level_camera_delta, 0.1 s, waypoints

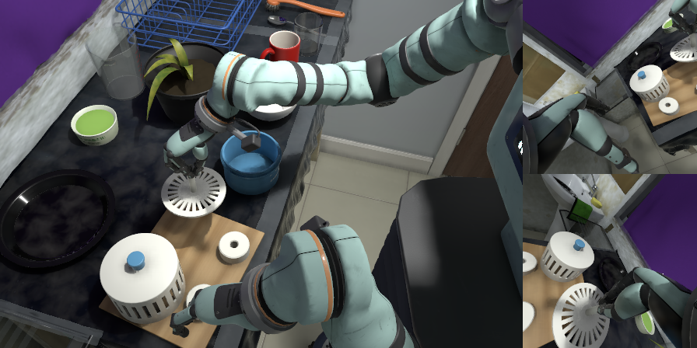R -127 599 479, -3 100 1, -98 -2 -22, 0, tips 12 29 105, 17 37 104, 3 48 106. L -44 527 187, 0 100 0, 100 0 -5, 81, tips 13 10 103, 18 -89 104, 3 -89 105. Base. Camera 768, 0 78 62, 100 0 0

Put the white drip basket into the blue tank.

R519486528499501497499t502514495i500497498m501493496 L500500500500500500500 B501501500
